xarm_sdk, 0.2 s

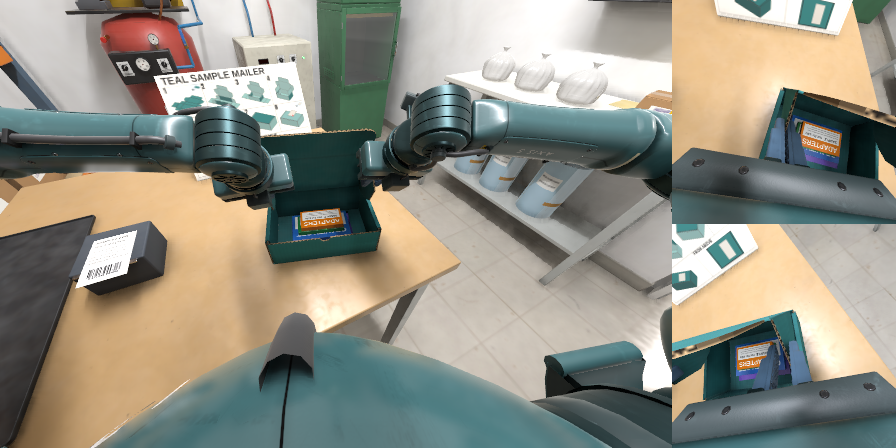R 475 -142 165, 61 13 -78, 4 -99 -14, 16. L 474 69 157, 62 2 -78, 9 -99 5, 2. Base. Camera 108 -12 434, 68 -11 -72, -15 -99 0
right.set_servo_cartesian([474.7, -141.6, 164.7, -170.0, -37.3, -3.9])
right.set_gripper_position(124)
left.set_servo_cartesian([474.4, 69.0, 157.2, 176.7, -38.5, 7.3])
left.set_gripper_position(14)
base.move(0.0, 0.0, 0.0)

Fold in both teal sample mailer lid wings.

right.set_servo_cartesian([467.1, -147.2, 180.0, -155.1, -37.0, -4.1])
right.set_gripper_position(122)
left.set_servo_cartesian([474.2, 68.1, 154.5, 177.0, -37.7, 6.8])
left.set_gripper_position(0)
